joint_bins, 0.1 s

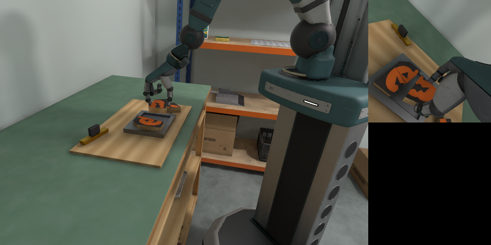R joints 39 24 134 -10 3, 413 -261 83, -5 7 -100, 75 -65 -8, 31, tips 15 14 124, 15 76 126, 6 44 63. Torso joints 655. Base. Camera 741 448 378, -47 -77 -42, -86 50 5

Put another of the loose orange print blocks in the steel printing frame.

128 130 132 118 139 42 128 128 128 128 128 128 128 128 128 128 128 128 128
